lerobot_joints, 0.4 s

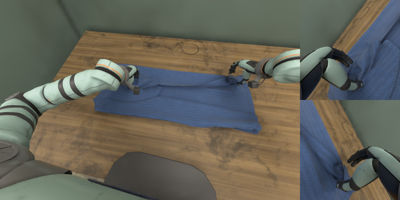R joints 87 72 -95 104 65 -37 55, 569 -233 59, 8 -4 -100, 89 46 5, 49, tips 13 9 104, 18 70 105, 4 71 105. L joints 38 53 -37 133 59 -108 96, 453 181 63, 7 1 -100, -100 5 -7, 46, tips 13 -10 104, 18 -69 105, 3 -69 105. Torso joints 209. Base. Head 14 52. Camera 149 18 513, 46 15 -88, 24 -97 -4
{"right_j1.pos": 86.9, "right_j2.pos": 72.3, "right_j3.pos": -95.0, "right_j4.pos": 104.2, "right_j5.pos": 65.4, "right_j6.pos": -36.6, "right_j7.pos": 54.7, "right_grip.pos": 61, "right_thumb_x.pos": 12.7, "right_thumb_y.pos": 8.7, "right_thumb_z.pos": 104.4, "right_index_x.pos": 17.8, "right_index_y.pos": 70.4, "right_index_z.pos": 105.1, "right_middle_x.pos": 3.6, "right_middle_y.pos": 70.6, "right_middle_z.pos": 105.1, "left_j1.pos": 37.5, "left_j2.pos": 52.6, "left_j3.pos": -37.4, "left_j4.pos": 133.1, "left_j5.pos": 59.4, "left_j6.pos": -108.4, "left_j7.pos": 95.9, "left_grip.pos": 57, "left_thumb_x.pos": 12.7, "left_thumb_y.pos": -10.2, "left_thumb_z.pos": 104.3, "left_index_x.pos": 17.9, "left_index_y.pos": -68.8, "left_index_z.pos": 105.2, "left_middle_x.pos": 3.5, "left_middle_y.pos": -68.7, "left_middle_z.pos": 105.3, "t1.pos": 209.4, "forward.pos": 0.0, "left.pos": 0.0, "turn_left.pos": 0.0, "pan.pos": 13.9, "tilt.pos": 52.0}

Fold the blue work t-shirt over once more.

{"right_j1.pos": 91.4, "right_j2.pos": 71.0, "right_j3.pos": -97.3, "right_j4.pos": 101.6, "right_j5.pos": 79.3, "right_j6.pos": -41.0, "right_j7.pos": 50.9, "right_grip.pos": 78, "right_thumb_x.pos": 12.7, "right_thumb_y.pos": -0.8, "right_thumb_z.pos": 104.4, "right_index_x.pos": 17.8, "right_index_y.pos": 79.5, "right_index_z.pos": 105.1, "right_middle_x.pos": 3.6, "right_middle_y.pos": 79.7, "right_middle_z.pos": 105.1, "left_j1.pos": 41.4, "left_j2.pos": 53.0, "left_j3.pos": -36.1, "left_j4.pos": 130.8, "left_j5.pos": 70.9, "left_j6.pos": -112.9, "left_j7.pos": 98.1, "left_grip.pos": 74, "left_thumb_x.pos": 12.7, "left_thumb_y.pos": -0.7, "left_thumb_z.pos": 104.4, "left_index_x.pos": 18.0, "left_index_y.pos": -78.1, "left_index_z.pos": 105.2, "left_middle_x.pos": 3.4, "left_middle_y.pos": -78.2, "left_middle_z.pos": 105.3, "t1.pos": 209.4, "forward.pos": 0.2, "left.pos": 0.1, "turn_left.pos": 0.0, "pan.pos": 13.9, "tilt.pos": 52.0}
